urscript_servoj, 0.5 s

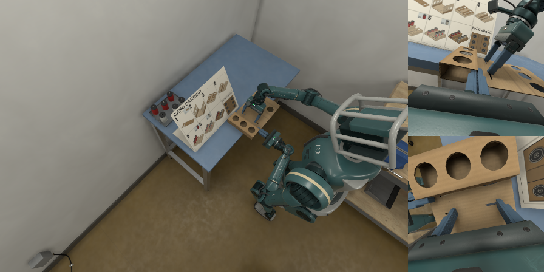R joints 59 19 -55 84 -111 94 -42, 506 -40 868, -1 32 -95, 100 7 1, 89. L joints 10 10 -71 109 -75 -78 -103, 406 0 871, 100 8 1, 8 -100 0, 2. Torso joints 352. Base. Camera 220 614 1975, 32 -29 -90, -70 -72 -2
servoj([1.0314, 0.3397, -0.9565, 1.4659, -1.9300, 1.6355, -0.7300]) # right
rq_move(48) # right
servoj([0.1722, 0.1813, -1.2319, 1.9035, -1.3052, -1.3641, -1.7890]) # left
rq_move(251) # left
set_torso([0.352])
set_base([0.000, 0.000, 0.0000])

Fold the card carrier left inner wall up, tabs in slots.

servoj([1.0229, 0.3387, -0.9641, 1.4597, -1.9366, 1.6283, -0.7388]) # right
rq_move(47) # right
servoj([0.1732, 0.1813, -1.2297, 1.9052, -1.2991, -1.3632, -1.7968]) # left
rq_move(223) # left
set_base([0.000, 0.000, -0.0002])
